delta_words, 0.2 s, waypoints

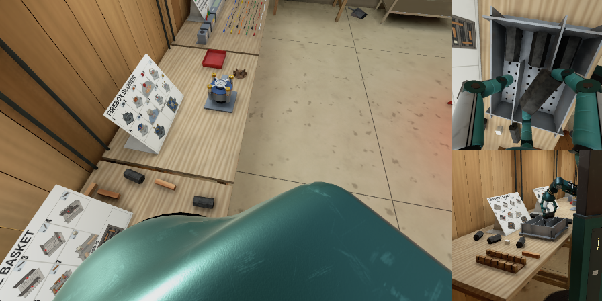R -229 700 -24, -17 98 11, 83 20 -52, 82, tips 0 -35 152, 49 28 152, -49 28 152. Base. Camera 850, 0 86 52, 100 0 0

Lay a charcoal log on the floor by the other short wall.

R right 12 near 30 tipnear 1 ccw 8 close 15i486492499m514492499 B500500500
